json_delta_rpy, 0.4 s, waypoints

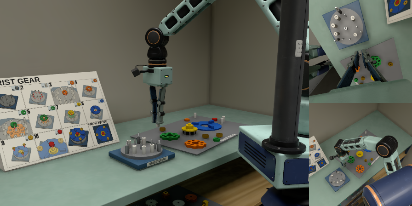R 391 347 117, 0 0 -100, 85 53 0, 13. Base. Camera -691 492 386, 97 -12 -19, -12 -99 0

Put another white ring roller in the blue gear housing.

{"arm": {"position": {"x": -39.8, "y": 76.8, "z": -3.5}, "rotation": {"roll": 0.3, "pitch": -0.1, "yaw": 6.2}, "grip": 0.07}, "base": {"forward": -0.2, "left": 0.0, "turn_left": 0.0}}
